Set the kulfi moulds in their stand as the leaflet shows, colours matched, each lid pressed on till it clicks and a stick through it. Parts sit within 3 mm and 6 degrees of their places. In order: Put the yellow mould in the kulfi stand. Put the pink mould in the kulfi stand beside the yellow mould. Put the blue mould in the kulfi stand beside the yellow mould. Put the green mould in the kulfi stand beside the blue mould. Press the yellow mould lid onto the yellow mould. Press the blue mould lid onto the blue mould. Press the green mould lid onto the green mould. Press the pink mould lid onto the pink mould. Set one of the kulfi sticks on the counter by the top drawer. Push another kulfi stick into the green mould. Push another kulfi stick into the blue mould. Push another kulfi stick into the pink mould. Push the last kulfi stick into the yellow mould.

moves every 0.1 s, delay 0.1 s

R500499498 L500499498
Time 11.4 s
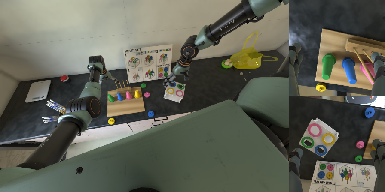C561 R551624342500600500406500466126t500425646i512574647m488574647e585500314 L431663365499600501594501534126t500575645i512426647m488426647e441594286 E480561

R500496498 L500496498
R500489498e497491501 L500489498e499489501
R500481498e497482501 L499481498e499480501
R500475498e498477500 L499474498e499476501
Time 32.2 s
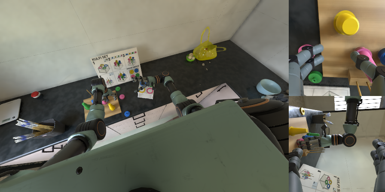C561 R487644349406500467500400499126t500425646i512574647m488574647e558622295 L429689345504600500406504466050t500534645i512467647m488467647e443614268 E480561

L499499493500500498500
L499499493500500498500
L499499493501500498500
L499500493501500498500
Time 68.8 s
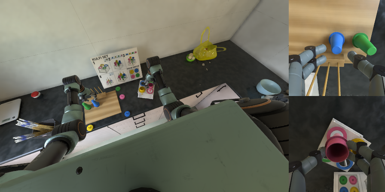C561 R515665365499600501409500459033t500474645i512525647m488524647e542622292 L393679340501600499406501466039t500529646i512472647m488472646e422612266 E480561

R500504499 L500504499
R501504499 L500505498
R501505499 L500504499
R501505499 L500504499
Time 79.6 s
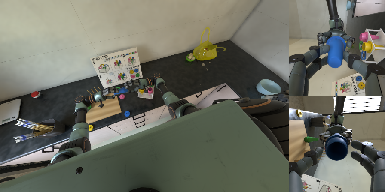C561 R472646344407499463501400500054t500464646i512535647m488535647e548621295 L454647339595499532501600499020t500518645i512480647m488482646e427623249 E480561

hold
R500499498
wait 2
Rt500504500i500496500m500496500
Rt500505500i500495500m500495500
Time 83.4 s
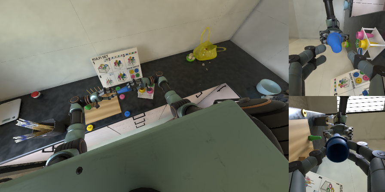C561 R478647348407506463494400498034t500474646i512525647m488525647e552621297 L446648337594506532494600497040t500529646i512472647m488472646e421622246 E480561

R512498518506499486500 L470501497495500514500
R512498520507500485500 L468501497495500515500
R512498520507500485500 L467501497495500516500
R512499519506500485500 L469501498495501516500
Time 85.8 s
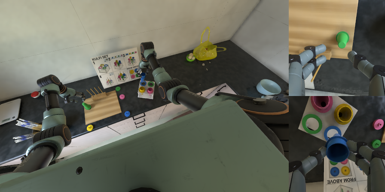C561 R500657385492600498409492459034t500474646i512525647m488525647e533603314 L378669333507600501406507467040t500529646i512472647m488472646e411610260 E480561

R501502500502500495500 L498507499498500505500
L500503499499500503500
hold
hold
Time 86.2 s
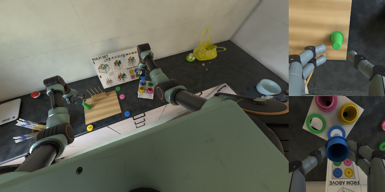C561 R500659386498600500409498458034t500474646i512525647m488525647e531603313 L376672333501600499406501467040t500529646i512472647m488472646e412610261 E480561

hold
R501500498 L501500499
R501503498 L501502499
R501505499 L501504499
R501505499 L500505499
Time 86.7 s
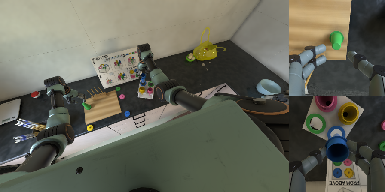C561 R500659386498600500409498459034t500474646i512525647m488525647e531603313 L376673333501600499406501467040t500529646i512472647m488472646e412610261 E480561

R501504499 L501504499
R501504498 L501504499
R501504498 L501504498
R502505498 L501503499
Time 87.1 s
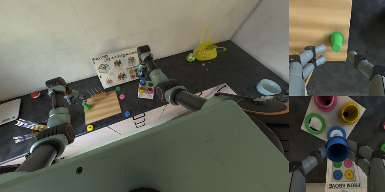C561 R500662386498600500409498459034t500474646i512525647m488525647e531603313 L376675333501600499406501467040t500529646i512472647m488472646e412610261 E480561

R501504499 L501504499
R501504499 L501504499
R501504499 L501504499
R501505498 L501505499
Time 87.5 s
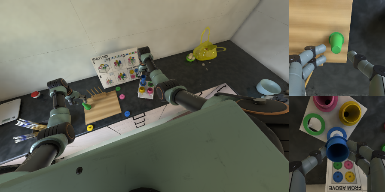C561 R500665386498600500409498459034t500474646i512525647m488525647e531603313 L376678333501600499406501467040t500529646i512472647m488472646e412610262 E480561

R501505498 L501505498
R501504499 L501504498
R501504499501500500500 L501504499
R501504499 L502504499
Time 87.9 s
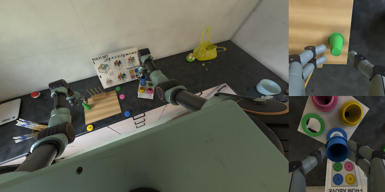C561 R500667386498600500409498459034t500474646i512525647m488525647e532603313 L376680333501600499406501467040t500529646i512472647m488472646e412610262 E480561

R501505498 L502504499
R501504499 L501504499
R501504498 L500504499
R501504498 L501504499
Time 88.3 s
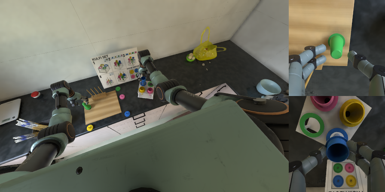C561 R500670386498600500409498459034t500474646i512525647m488525647e531603313 L376683333501600499406501467040t500529646i512472647m488472646e412610263 E480561

R501505498 L501504499
R501504499 L501504499
R501503499 L501504499
R501504499 L501504499
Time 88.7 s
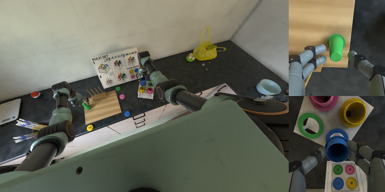C561 R500672386498600500409498459034t500474646i512525647m488525647e531603314 L376685333501600499406501467040t500529646i512472647m488472646e412609264 E480561

R501504499 L501504498
R501504499 L501504498
R501504498 L501505498
R501504498 L501504499
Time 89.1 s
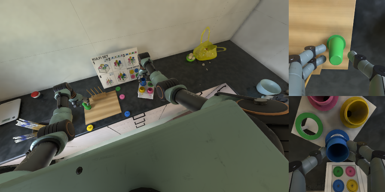C561 R500675386498600500409498459034t500474646i512525647m488525647e531602314 L376688333501600499406501467040t500529646i512472647m488472646e412608264 E480561

R501504498 L502502499
R501503499
R501504499
R501504499
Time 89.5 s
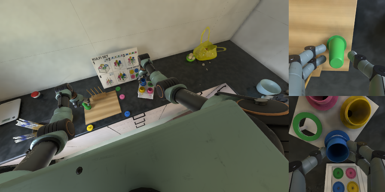C561 R500677386498600500409498459034t500474646i512525647m488525647e531601315 L376689333501600499406501467040t500529646i512472647m488472646e413608265 E480561

R501504498
R501504498
R501504498
R501504498
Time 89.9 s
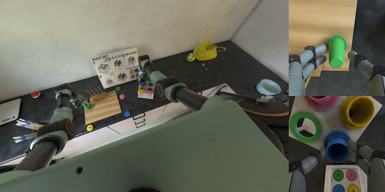C561 R500680386498600500409498459034t500474646i512525647m488524647e531600316 L376689333501600499406501467040t500529646i512472647m488472646e413608265 E480561

R502504498
R502503498
R501501498
R501500498
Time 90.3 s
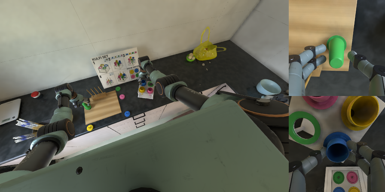C561 R500682386498600500409498459034t500474646i512525647m488524647e531598317 L376689333501600499406501467040t500529646i512472647m488472646e413608265 E480561

hold
R501500497
hold
R501498498
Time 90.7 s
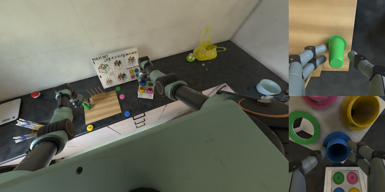C561 R500682386498600500409498459034t500474646i512525647m488524647e530598318 L376689333501600499406501467040t500529646i512472647m488472646e412608265 E480561

hold
hold
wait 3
Rt500509498i500491498m500492498 Lt500497500i500503500m500502500
Rt500504499i500496499m500497499 Lt500494500i500506500m500505500
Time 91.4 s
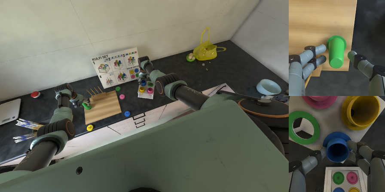C561 R500682386498600500409498459034t500474646i512525647m488524647e530597318 L376689333501600499406501467039t500529646i512472647m488472646e412608265 E480561

Rt500499500i500501500m500501500
R502499497t500498500i500502500m500502500 Lt500494500i500506500m500505500
Rt500497500i500503500m500503500 Lt500494500i500506500m500505500
Rt500496500i500504500m500504500 Lt500494500i500506500m500505500
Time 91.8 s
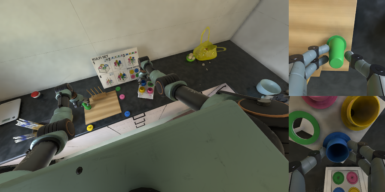C561 R500682386498600500409498459038t500472646i512527647m488526647e531598318 L376689333501600499406501467027t500522646i512479647m488478646e413608265 E480561

R501498498t500492500i500508500m500509500 Lt500497499i500506499m500505500
Rm500507500 Lt500500499i500501499m500505500
Lm500505500
Lt500498499i500502499m500500499
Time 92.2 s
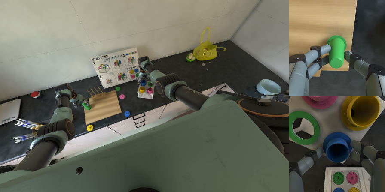C561 R500682386498600500409498459052t500465646i512534647m488534647e531598318 L376689333501600499406501467022t500521646i512481647m488483647e412608265 E480561

Lt500493498i500505499m500501499
Lt500491498i500507499m500503499
Lm500504499
Li500507498
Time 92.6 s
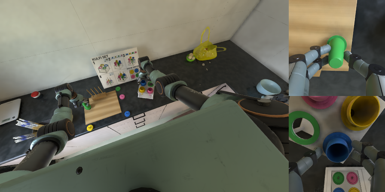C561 R500682386498600500409498459054t500464646i512535647m488534647e530598318 L376689333501600499406501467020t500519646i512481647m488483646e412608265 E480561

hold
Lm500504499
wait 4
R502497497 L502498498
hold
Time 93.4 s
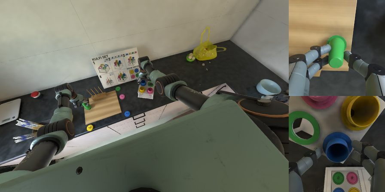C561 R500682386498600500409498459054t500464646i512535647m488534647e530598318 L376689333501600499406501467020t500519646i512481647m488483646e412608265 E480561

R502498497
hold
hold
R501495498 L501494499
R501490498500500501500 L501490499500500499500
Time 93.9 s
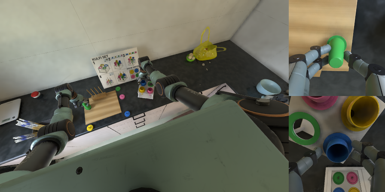C561 R500682386498600500409498459054t500464646i512535647m488534647e531599317 L377689333501600499406501467020t500519646i512481647m488483646e413609264 E480561

R501486497499500502500 L501487498501500498500
R502484497499500502500 L502484498501500498500
R501482497499501504500 L505481498501500496500
R500481495497501506500 L508479499502500494500
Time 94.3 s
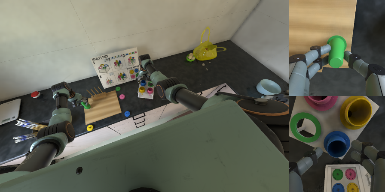C561 R500677385496600499409496459054t500464646i512535647m488534647e532602315 L377684333503600500406503467020t500519646i512481647m488483646e412609263 E480561

R500478494496500509500 L513478500503500491500
R499478493495500511500 L518478500504500488500
R498479491495501513500 L521478500505500486500
R498479490494501514500 L523478500505500485500t500492497i500508497m500505498
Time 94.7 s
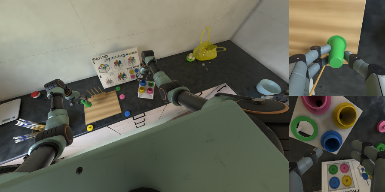C561 R499668383483598494410482460054t500464646i512535647m488535647e536605313 L383675334517599504407517467020t500519646i512481647m488483646e410611259 E480561

R497480489494500515500 L525479499506500485500t500491497i500509497
R497482488494500515500 L527481500506500485500
R496485486494501515500 L527484501505500485500
R495488487494501515500 L528486501505500485500
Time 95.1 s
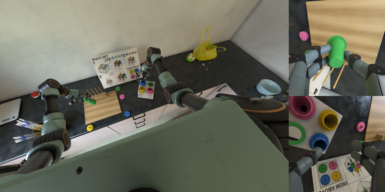C561 R497660379462592486416460463054t500464646i512535647m488535647e543608312 L394666334538592512413540470019t500519646i512481647m488484646e409613255 E480561

R495490485493500515500 L529486501505500484500
R494490484493500515500 L529487501505500484500
R494491484494501515500 L528488501506500485500
R494491484494501515500 L529488501506500485500
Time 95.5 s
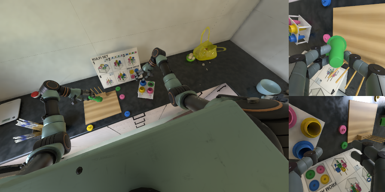C561 R494655373443579479427439469054t500464646i512535647m488535647e548611310 L406660335557580519425560473019t500519646i512481647m488484646e409615252 E480561

R494491484494500515500 L530488500505500484500
R494492484494500514500 L529488500505500485500
R494493484494501514500 L528490500506500485500
R493494483494501515500 L528491501506500485500
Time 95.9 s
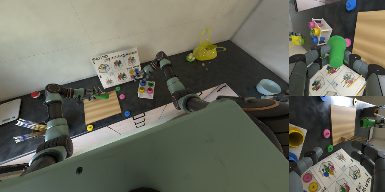C561 R490651365425560472444420477054t500464646i512535647m488535647e554616305 L421654336576560525443580480019t500519646i512481647m488484646e412618248 E480561

R493495484495501515500 L528493501505500485500
R493497483494501515500 L529495501506500485500
R493498483494500515500 L528496501506500485500
R493497483494500515500 L528495501505500485500
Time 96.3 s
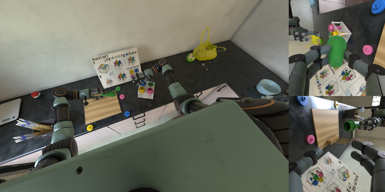C561 R487649359415543470461410484054t500464646i512535647m488535647e556618301 L432652337586542529460591486019t500519646i512481647m488484646e415620247 E480561

R493497483494501514500 L527495501505500486500
R493498483495501513500 L526495501505500486500
R493498484495501513500 L524496500505500486500
R493498485495500512500 L522496500505500488500
